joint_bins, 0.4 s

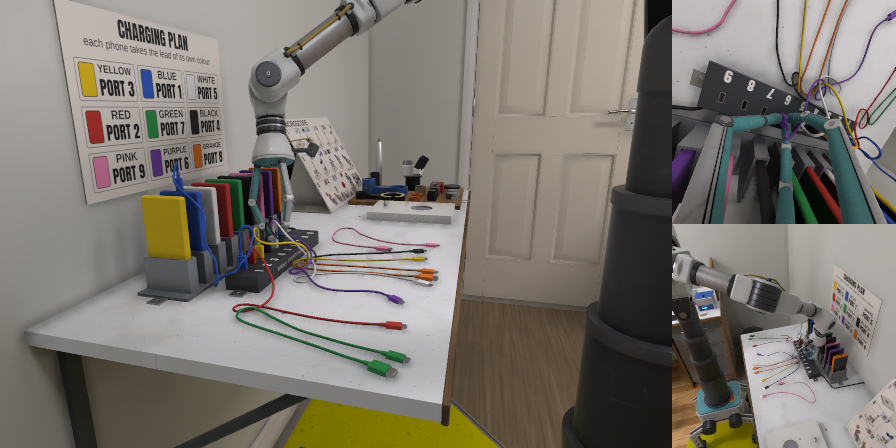R joints 75 33 -114 69 109 -54 -57, 583 -203 47, -14 26 -96, 12 96 24, 1, tips 0 -9 197, 5 4 200, -1 5 200. Torso joints 519. Base. Camera 214 562 286, 30 -92 -25, -95 -30 -2

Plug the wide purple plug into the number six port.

134 130 117 144 113 140 161 111 128 128 128 128 128 128 128 128 128 128 128 128 128
